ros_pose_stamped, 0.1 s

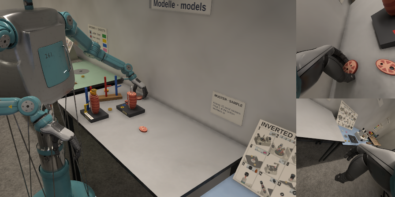R 367 -370 176, 1 0 -100, 100 0 1, 65, tips 15 7 125, 21 87 126, 4 87 125. L 381 565 15, 1 0 -100, -100 9 -1, 42, tips 15 -14 124, 21 -71 126, 4 -71 125. Base. Camera 851 -1048 750, -22 89 -41, 97 25 0
right_pose: {position: {x: 0.3670, y: -0.3701, z: 0.1760}, orientation: {x: 0.706, y: 0.708, z: 0.006, w: 0.004}}
right_gripper: {position: 0.0655}
right_thumb: {thumb_x: 0.0151, thumb_y: 0.0067, thumb_z: 0.1248}
right_index: {index_x: 0.0210, index_y: 0.0872, index_z: 0.1256}
right_middle: {middle_x: 0.0042, middle_y: 0.0872, middle_z: 0.1253}
left_pose: {position: {x: 0.3815, y: 0.5653, z: 0.0146}, orientation: {x: -0.675, y: 0.738, z: -0.002, w: 0.003}}
left_gripper: {position: 0.0425}
left_thumb: {thumb_x: 0.0151, thumb_y: -0.0136, thumb_z: 0.1244}
left_index: {index_x: 0.0209, index_y: -0.0714, index_z: 0.1255}
left_middle: {middle_x: 0.0038, middle_y: -0.0709, middle_z: 0.1252}
base: {forward: 0.0000, left: 0.0000, turn_left: 0.000}

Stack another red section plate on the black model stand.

right_pose: {position: {x: 0.3671, y: -0.3699, z: 0.1760}, orientation: {x: 0.706, y: 0.708, z: 0.005, w: 0.004}}
right_gripper: {position: 0.0654}
right_thumb: {thumb_x: 0.0152, thumb_y: 0.0073, thumb_z: 0.1248}
right_index: {index_x: 0.0210, index_y: 0.0865, index_z: 0.1257}
right_middle: {middle_x: 0.0041, middle_y: 0.0870, middle_z: 0.1253}
left_pose: {position: {x: 0.3818, y: 0.5647, z: 0.0143}, orientation: {x: -0.675, y: 0.738, z: -0.003, w: 0.004}}
left_gripper: {position: 0.0275}
left_thumb: {thumb_x: 0.0160, thumb_y: -0.0290, thumb_z: 0.1223}
left_index: {index_x: 0.0204, index_y: -0.0613, index_z: 0.1234}
left_middle: {middle_x: 0.0040, middle_y: -0.0662, middle_z: 0.1241}
